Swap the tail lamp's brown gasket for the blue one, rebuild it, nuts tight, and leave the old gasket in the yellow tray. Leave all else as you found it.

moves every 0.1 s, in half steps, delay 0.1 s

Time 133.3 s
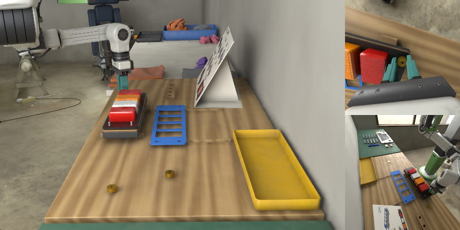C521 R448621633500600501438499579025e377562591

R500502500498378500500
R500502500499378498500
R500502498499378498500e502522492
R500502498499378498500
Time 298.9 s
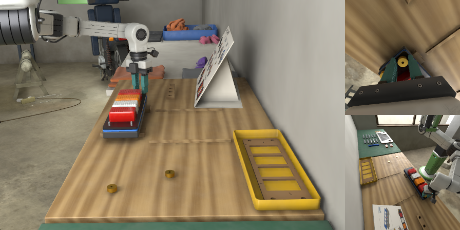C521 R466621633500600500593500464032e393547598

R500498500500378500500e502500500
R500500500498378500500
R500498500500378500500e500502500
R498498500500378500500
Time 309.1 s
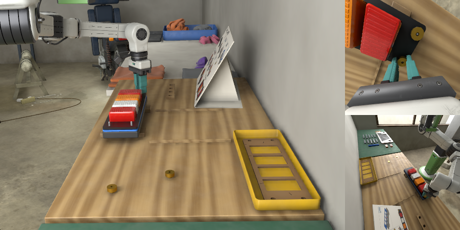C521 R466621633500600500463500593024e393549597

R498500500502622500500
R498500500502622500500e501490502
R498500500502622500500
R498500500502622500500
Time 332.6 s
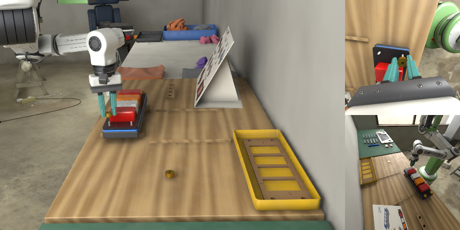C521 R447615548500600500408500460024e376566590

hold
R500500498
hold
R500502500500492500500
R500508500500480500500
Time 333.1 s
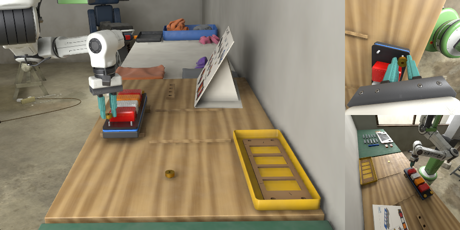C521 R447616548500600500410500456024e376567589

R500512500500478500500
R500512500
R500512502
R500512500
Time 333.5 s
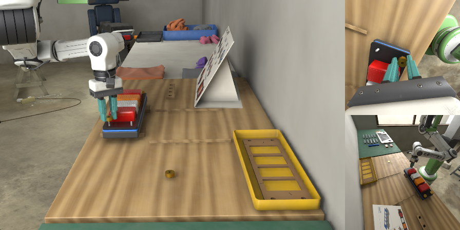C521 R447618548500600500414500450024e375569588

R500512500
R500512500
R500510500e500498500
hold
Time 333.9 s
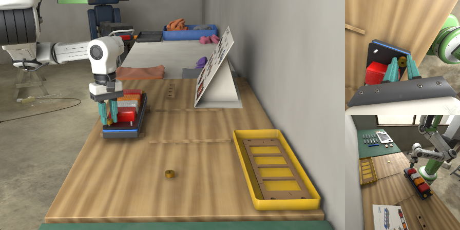C521 R447620548500600500414500450024e375570588

hold
R500502500500548500500
R500502500500598500500
R500502500500620500500e516436526
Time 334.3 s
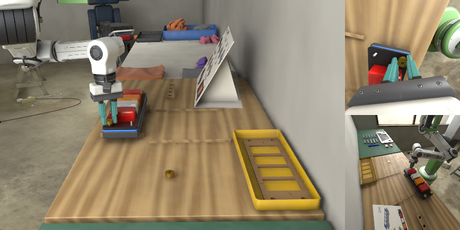C521 R447620548500600500400500492024e376565590

R500502500500622500500
R500502500500624500500
R500502500500624500500
R500502500500624500500e527438517
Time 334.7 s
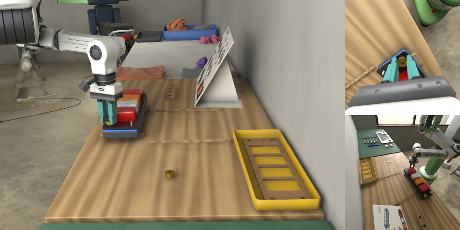C521 R447620548500600500423500564024e379552595

R500502500500624498500
R502502500500624498500
R502502499500624500500
R502502499500622500500
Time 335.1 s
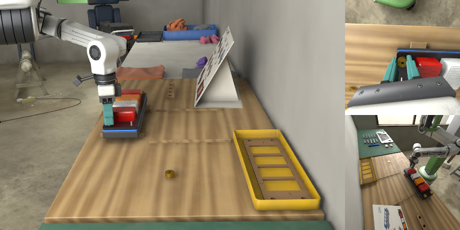C521 R447621549500600500502500600024e384541597

R502502499500622498500e527446508
R502502499500624498500
R502502499500624498500
R502502499500624498500
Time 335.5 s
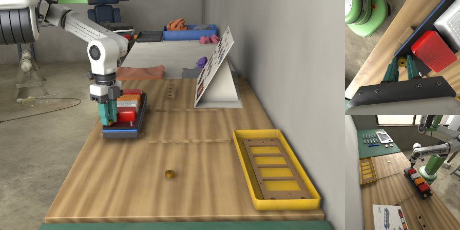C521 R447621549500600500579500562024e390530598

R502502499500624498500
R502502499500624498500
R500502498500622500500
R501502496500622500500e536456496
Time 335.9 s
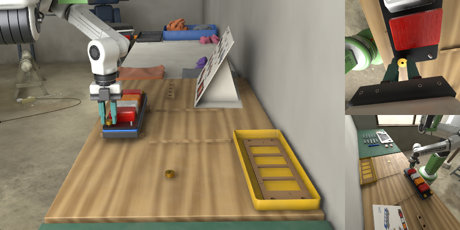C521 R447621549499600500594501467024e396521598

R501500496500624498500
R501500496500624500500
R500500498498624500500
R500500498498622500500
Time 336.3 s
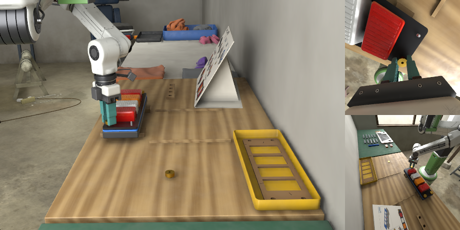C521 R447621549500600501543501410024e402512596

R500500498500614500514
R500500498500572500507
R500500498500528500500
hold
